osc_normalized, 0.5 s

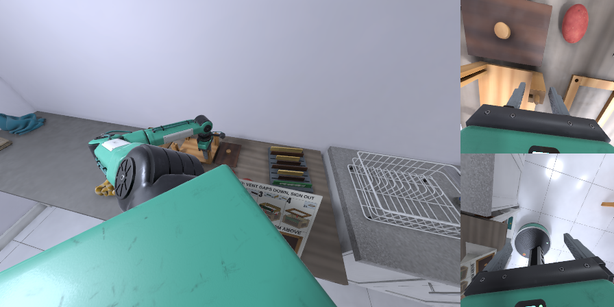R 430 -331 292, 0 0 -100, -34 -94 0, 110. L 298 639 89, 0 0 -100, -72 -70 0, 50. Base. Head 58 48. Camera 95 68 751, 35 57 -75, 85 -53 0

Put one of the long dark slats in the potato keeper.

[0.000, 0.000, 0.000, 0.000, 0.000, 0.000, -1.00, -0.004, 0.013, 0.376, 0.000, 0.000, 0.000, 0.09, 0.000, 0.000, 0.000, 0.000, 0.000]
